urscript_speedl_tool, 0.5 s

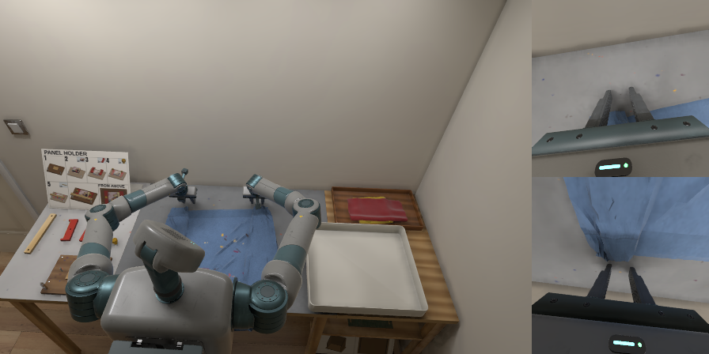R -23 1330 1168, 2 91 41, -100 0 4, 40. L -373 1331 1169, 2 91 40, 100 0 -4, 41. Base. Camera 1349, 1 70 71, 100 -2 0

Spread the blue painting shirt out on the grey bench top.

speedl(in_tool([0.033, -0.011, -0.061, 0.00, 0.37, 0.00]), a=5) # right
rq_move(156) # right
speedl(in_tool([-0.044, -0.014, -0.073, 0.00, -0.37, 0.00]), a=5) # left
rq_move(156) # left
set_base([0.000, 0.000, 0.000])
